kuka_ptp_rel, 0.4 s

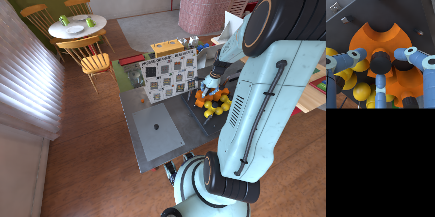R joints 35 21 109 7 43 20, 366 -260 932, 0 0 -100, 51 -86 0, 48, tips 0 -33 146, 28 16 146, -27 16 146. Torso joints 255. Base. Camera 38 183 1489, 49 -21 -85, -38 -92 0

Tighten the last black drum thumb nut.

PTP_REL {A1 0.06, A2 -0.52, A3 -0.16, A4 -0.08, A5 0.67, A6 -0.43}
GRIP(51.7)
SET_index({index_x -0.7, index_y -0.5, index_z 1.0})
SET_middle({middle_x -0.1, middle_y 0.5, middle_z 1.0})
